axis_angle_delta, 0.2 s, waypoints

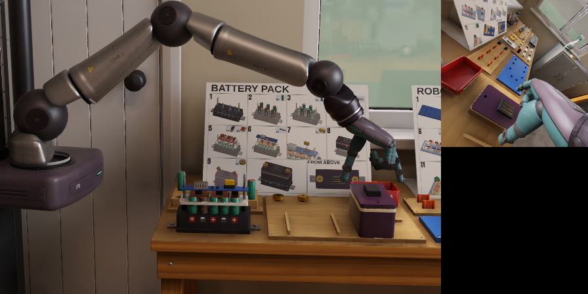R 777 73 108, 0 0 -100, 99 17 0, 72, tips 15 -12 123, 15 106 124, 6 43 78, -10 41 65, -22 39 59. Base. Camera 734 -1326 475, -20 96 -22, 98 20 1

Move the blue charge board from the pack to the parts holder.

position: 0.0 0.0 0.0; gripper: 7.2; thumb: 0.0 0.0 0.0; index: 0.0 0.0 0.0; middle: 0.0 0.0 -0.4; little: 0.0 0.0 0.0
base: 0.0 0.0 0.0
